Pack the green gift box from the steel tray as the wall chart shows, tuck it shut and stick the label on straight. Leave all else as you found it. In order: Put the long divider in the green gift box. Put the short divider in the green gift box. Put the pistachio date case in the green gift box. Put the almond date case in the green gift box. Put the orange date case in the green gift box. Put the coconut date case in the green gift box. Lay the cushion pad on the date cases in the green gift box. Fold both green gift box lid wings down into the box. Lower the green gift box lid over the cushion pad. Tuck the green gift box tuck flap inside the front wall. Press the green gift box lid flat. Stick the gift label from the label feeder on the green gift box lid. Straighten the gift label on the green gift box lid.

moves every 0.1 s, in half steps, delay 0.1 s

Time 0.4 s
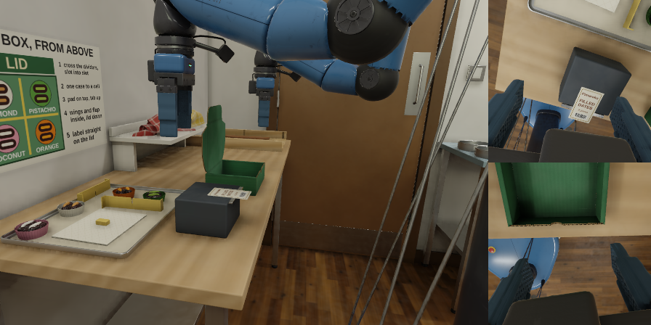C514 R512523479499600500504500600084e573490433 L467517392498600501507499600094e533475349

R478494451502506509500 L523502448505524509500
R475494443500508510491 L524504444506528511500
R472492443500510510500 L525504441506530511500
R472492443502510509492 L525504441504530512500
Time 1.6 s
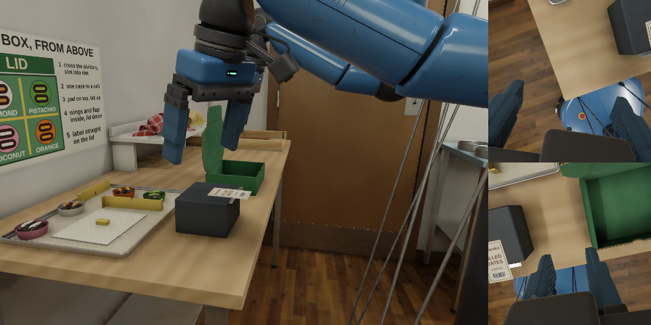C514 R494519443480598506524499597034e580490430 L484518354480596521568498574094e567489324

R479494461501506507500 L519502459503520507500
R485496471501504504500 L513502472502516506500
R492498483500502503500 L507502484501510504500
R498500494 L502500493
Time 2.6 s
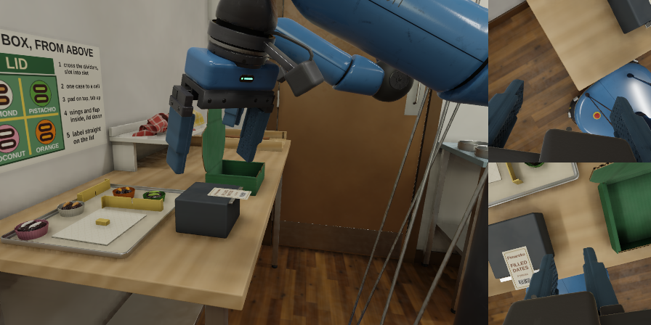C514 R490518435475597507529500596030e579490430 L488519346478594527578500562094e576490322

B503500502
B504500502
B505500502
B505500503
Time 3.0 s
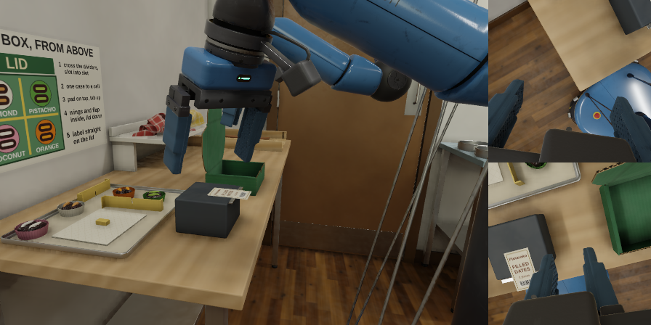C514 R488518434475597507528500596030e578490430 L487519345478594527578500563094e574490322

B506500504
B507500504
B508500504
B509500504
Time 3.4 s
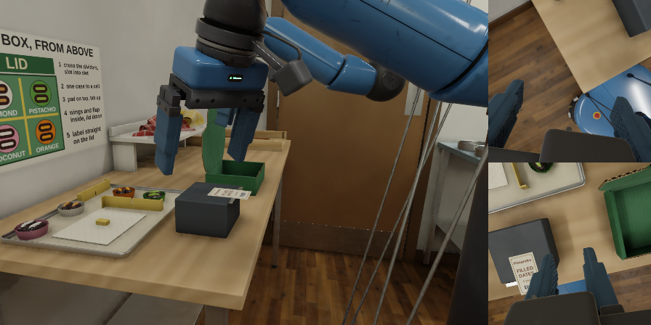C514 R485518433475597507527500596030e574490430 L484519344478594527577500564094e572490322

B509500504
B509500505
B510500505
B510500505
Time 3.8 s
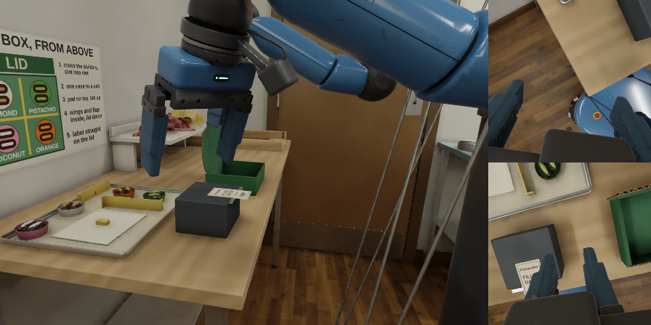C514 R480518432475597507526500597030e570490430 L480519343478594526576500565094e569490322

B510500506
B510500506
B511500505
B511500505
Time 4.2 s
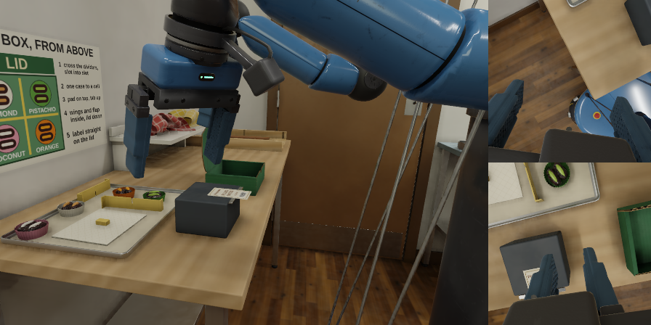C514 R475518430475597506524500597030e564490429 L477519341477594526575500566094e566490321

B510500506
B510500506
B510500505
B510500504
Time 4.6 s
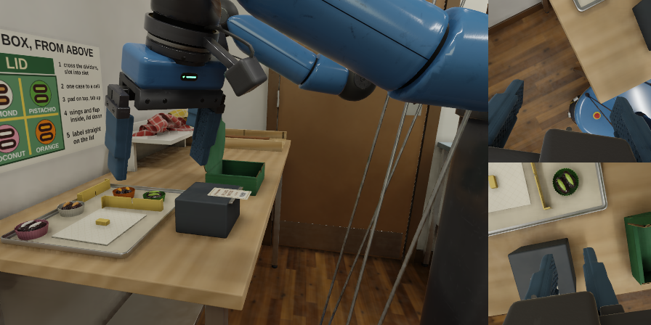C514 R469518428475597506522500597030e559490429 L472519339477594526574500567094e562490321

B509500504
B508500505
B507500505
B507500504
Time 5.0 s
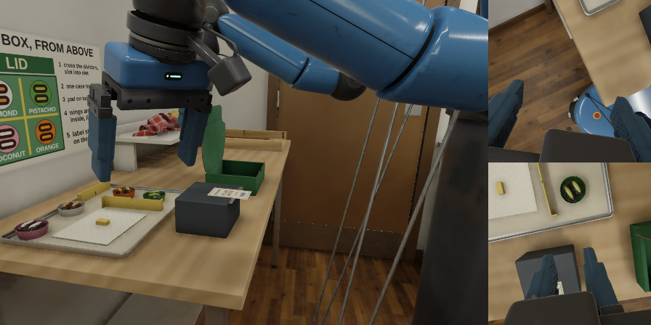C514 R464518426475597506521500598030e554490429 L469519337476594525573500568094e559490321

B507500503
B506501503
B505501502
B504500502
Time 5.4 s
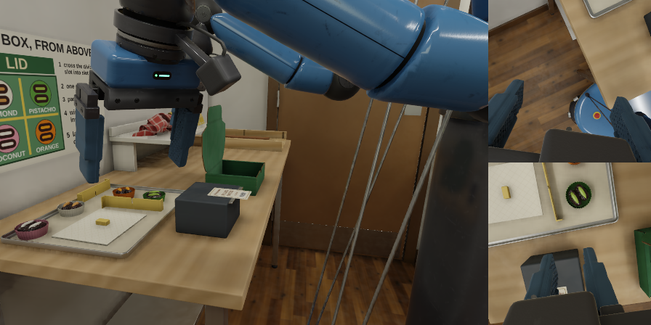C514 R461518425475597505520500598030e550490428 L467519336476594525572500569094e556490320

B503499502
hold
hold
hold
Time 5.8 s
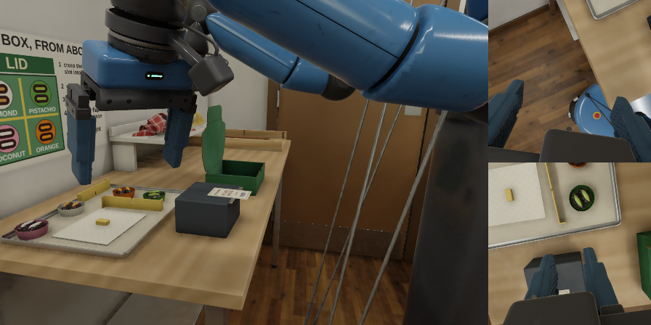C514 R459518424475597505520500598030e549490428 L465519335476594525572500569094e555490320

hold
hold
hold
hold
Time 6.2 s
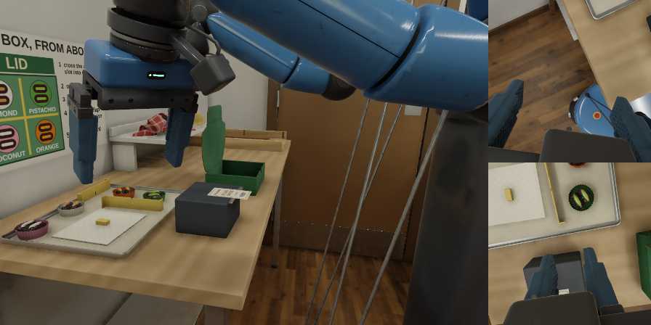C514 R460518424475597505520500598030e549490428 L466519336476594525572500569094e555490320

hold
hold
hold
hold
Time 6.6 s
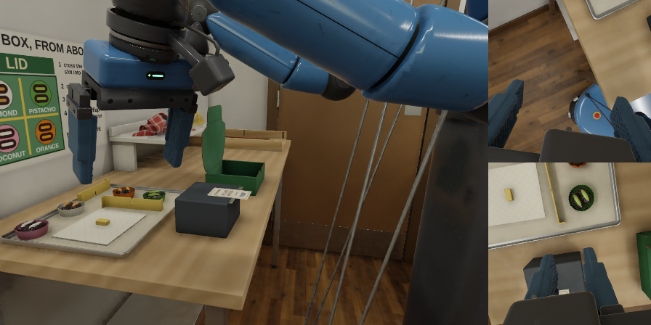C514 R459518424475597505520500598030e549490428 L465519336476594525572500569094e555490320

hold
hold
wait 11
R500508500e500508500 L500508500e500508500
R500522500e500522500 L500522500e500522500
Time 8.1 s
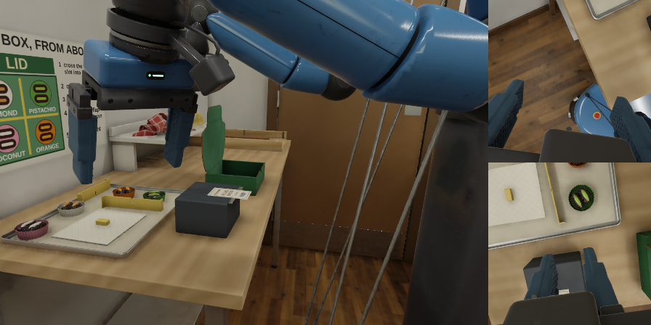C514 R459518424475597505520500598030e549490428 L465519336476594525572500569094e555490320

R500538500e500536500 L500538500e500536500
R500548500e503542500 L500548500e503542500
R500550500e503542500 L500550500e503542500
R500544500e503540500 L500544500e503540500
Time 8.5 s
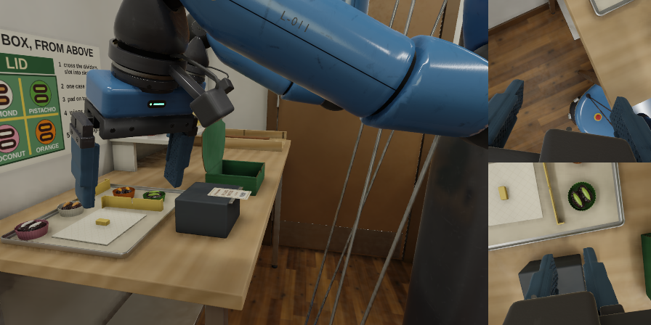C514 R459526424475597505520500598030e549497428 L465527336476594525572500569094e556497320

R500538500e500540500 L500538500e500540500
R500536500e500540500 L502538499e500540500
R500532500e497540500 L500532500e498540501
R500520500e494534499 L500520500e496534501
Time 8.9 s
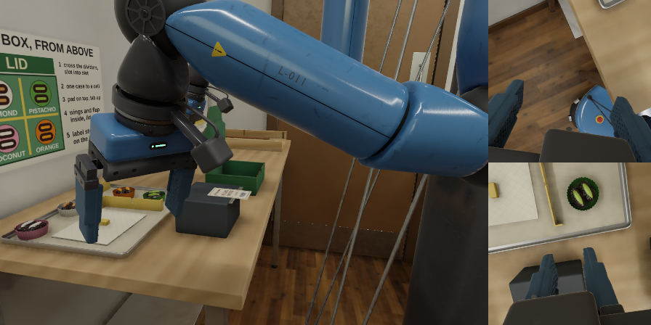C514 R459535424475597505520500598030e549506428 L465536335476594525572500569094e556506320

hold
hold
hold
hold
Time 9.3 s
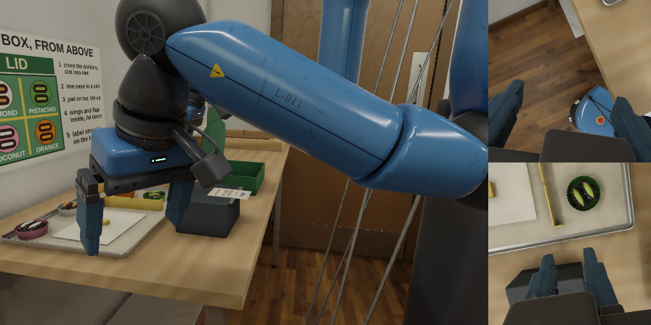C514 R459538424474597505520500598030e549510428 L465539335476594525572500569094e555510320

hold
R484502500499500496503
R464504500498498491496
R448510499497498487500
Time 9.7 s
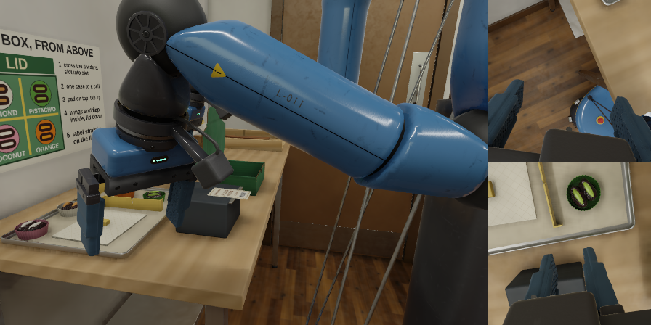C514 R458538424476597505520500598030e547510428 L466539335476594525572500569094e555510320

R436520497497498484494
R438526496497498484505
R445530498497498487500
R453532499497498487500
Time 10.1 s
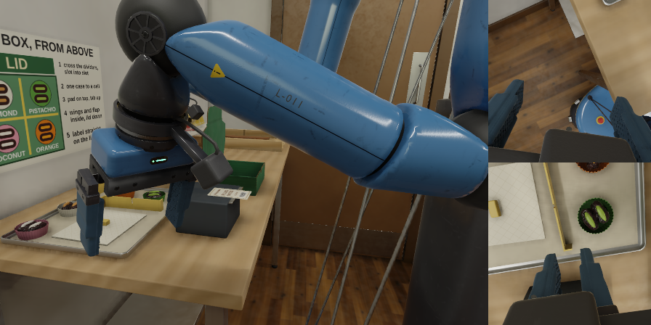C514 R445542424487599503518500598024e529508427 L465539335476594525572500569094e555510320

R458534498498498488497
R465542498498500491500
R472550500498500491496
R480546501498500494507
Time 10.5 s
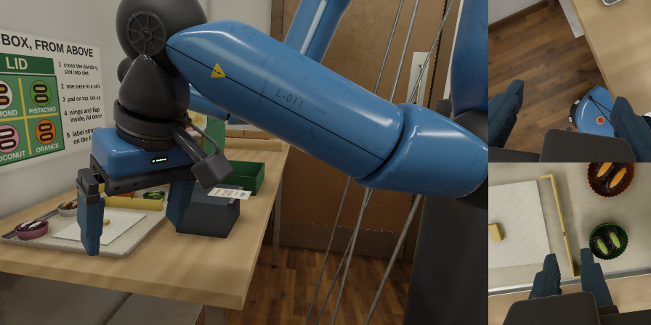C514 R436551423496600501517500599024e517505426 L465539335476594525572500569094e555510320

R489536499499500496500
R496520498
hold
hold
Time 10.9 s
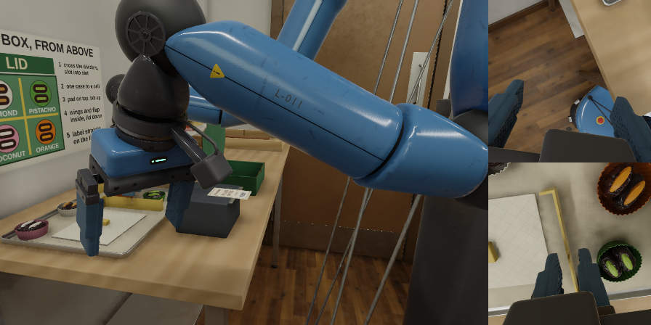C514 R433559423501600500517500599021e512503426 L465539335476594525572500569094e555510320

hold
hold
R498508501
R498516501
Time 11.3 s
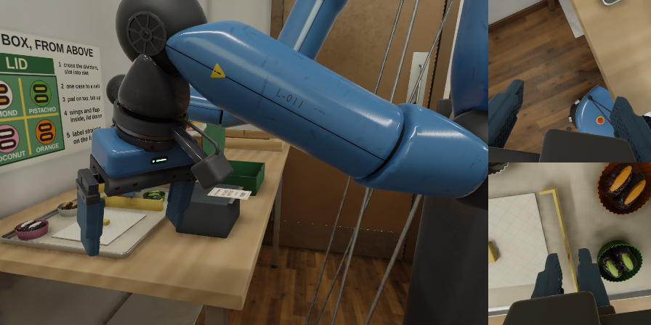C514 R433559423500600500517500599021e512503426 L465539335476594525572500569094e555510320

R500520500
R502522499
R500522497
R499518498
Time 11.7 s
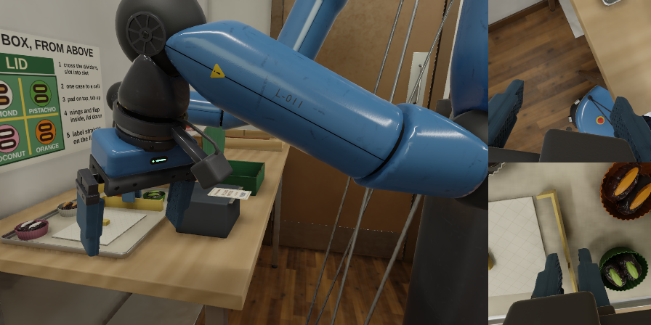C514 R432563423500600500517500599021e512503426 L465539335476594525572500569094e555510320

hold
R500502500
hold
hold
R501498502500500500493
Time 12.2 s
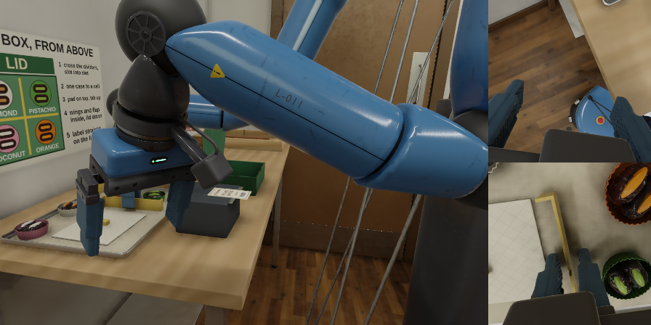C514 R432566423500600500517500599021e512503426 L465539335476594525572500569094e555510320

hold
R500500500
R500500500500500500495
hold
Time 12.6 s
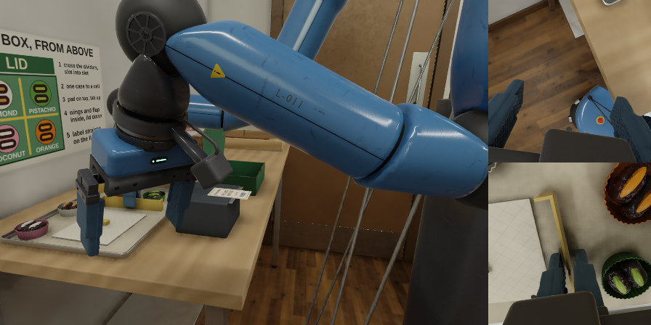C514 R432566423501600500517500599008e512503426 L465539335476594525572500569094e555510320

R500500500500500500497
hold
hold
hold
R500500500500500500497
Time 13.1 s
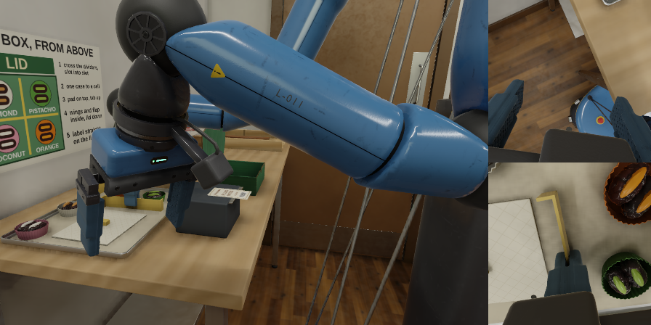C514 R432566423500600500517500599002e512503426 L465539335476594525572500569094e555510320

hold
hold
R500488500500500500504
R500476500
R503468500
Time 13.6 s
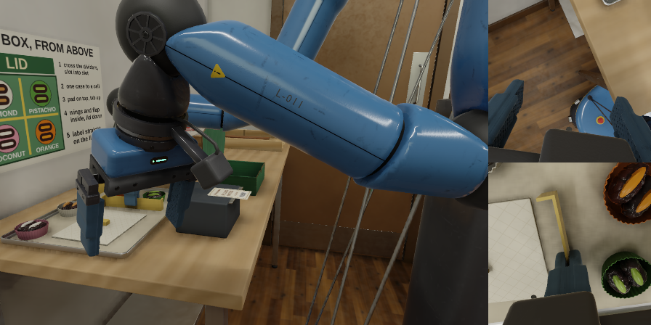C514 R432565423500600500517500599002e512503426 L465539335476594525572500569094e555510320

R504462502
R507456499
R513452500500502500500
R527446499500506503500
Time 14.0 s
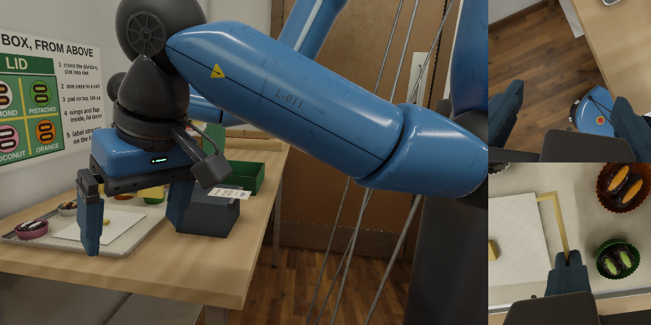C514 R433556423500600500517500599002e513503426 L465539335476594525572500569094e555510320

R540444499501510504500
R549456497501514504500
R550470498501518502500
R544484498500522500500
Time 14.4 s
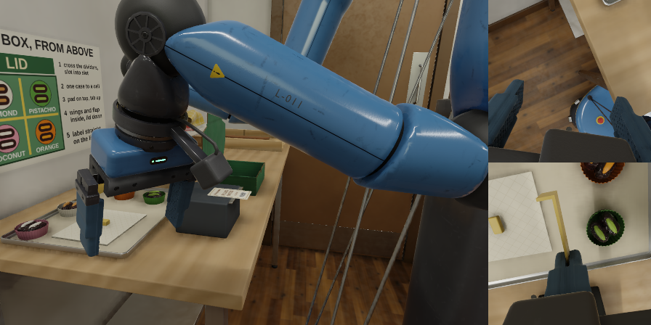C514 R441545423497600501524500597002e520506427 L465539335476594525572500569094e555510320

R539496497500524500500
R536500497502526499500
R533500496502528499500
R532498498500530500500
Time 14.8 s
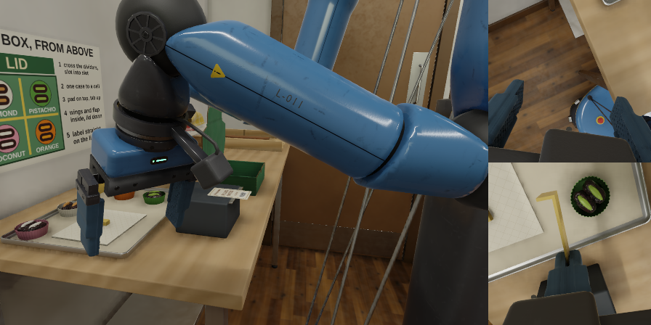C514 R450543422497600502541500591002e528508427 L465539335476594525572500569094e555510320

R532498498500530500500
R529500497500530500500
R526500497500532500500
R526500497500534500500
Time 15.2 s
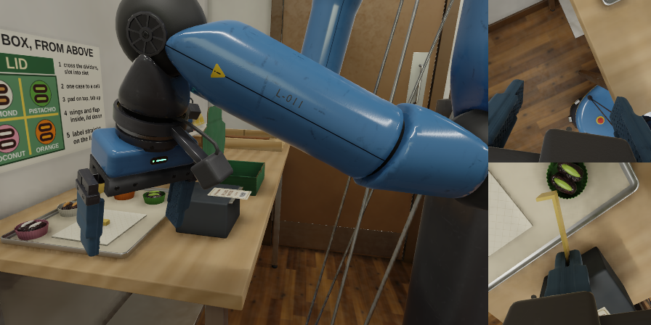C514 R457543422497600503561500579002e534509427 L465539335476594525572500569094e555510320

R526500497500534500500
R527500499499532498500
R530500499500532500500
R530500499500532500500
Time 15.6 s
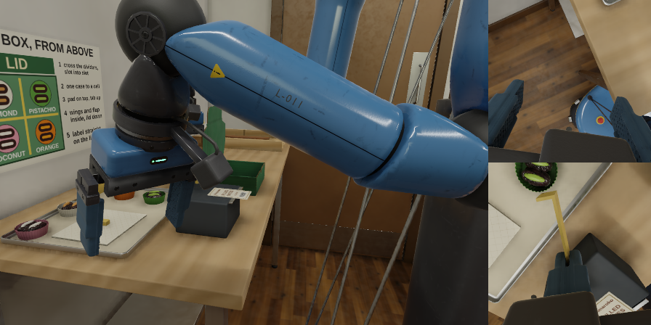C514 R463543421498600503580500561002e539510427 L465539335476594525572500569094e555510320

R531498501500530500500
R532498502498532501500
R535500505498534501500
R536502510499536498500
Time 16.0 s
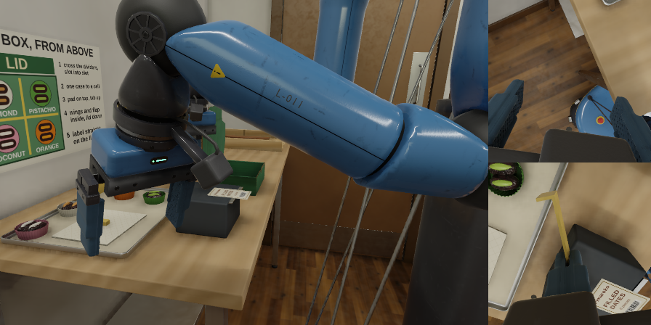C514 R470543421498600503592500539002e546510428 L465539335476594525572500569094e555510320

R537502511499536498500
R537500514500536500500
R535500518500534500500
R532500520499532498500
